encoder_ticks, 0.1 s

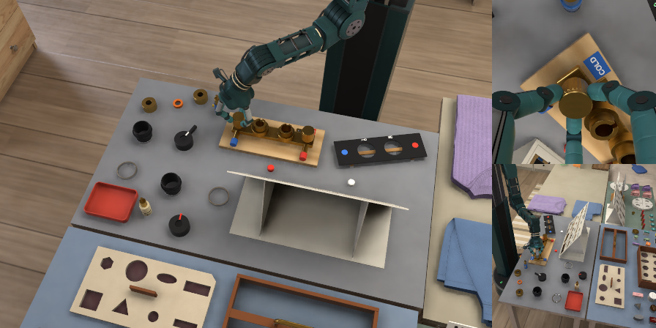R joints 33 3 92 -17 -59 -153, 383 -233 72, 0 0 -100, -55 83 0, 30, tips 0 -23 152, 22 13 152, -19 11 152. Torso joints 839. Base. Camera 1197 226 1321, -46 -25 -85, -43 90 -3
2425,2081,3099,1849,1378,312,30,0,-23,152,22,13,152,-19,11,152,839,0,0,2048

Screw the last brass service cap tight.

2402,2094,3082,1759,1327,470,15,0,-15,148,12,7,148,-8,5,147,839,0,0,2048
